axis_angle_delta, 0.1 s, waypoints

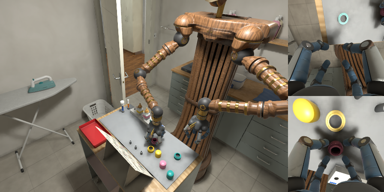R 578 -10 43, 0 -1 -100, -34 -94 1, 65, tips 0 -42 179, 42 0 179, 0 42 179, -42 0 179. L 447 244 193, 0 0 -100, 66 -75 0, 65, tips 0 42 179, 42 0 179, 0 -42 179, -42 0 179. Base. Camera 1236 554 1058, -56 -60 -57, -74 67 2

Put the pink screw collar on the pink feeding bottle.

right position: 0.0 0.0 -1.2; rotation: 0.30 -0.25 -0.92 0.4; gripper: 6.5; thumb: 0.0 0.0 0.0; index: 0.1 0.0 0.0; middle: 0.0 0.0 0.1; ring: 0.1 0.0 0.0
left position: 0.0 0.0 0.0; rotation: 0.14 -0.50 -0.85 0.2; gripper: 6.4; thumb: 0.0 -0.1 0.0; index: 0.0 0.0 0.0; middle: 0.0 0.0 0.0; ring: 0.1 0.0 0.0
base: 0.0 0.1 0.0
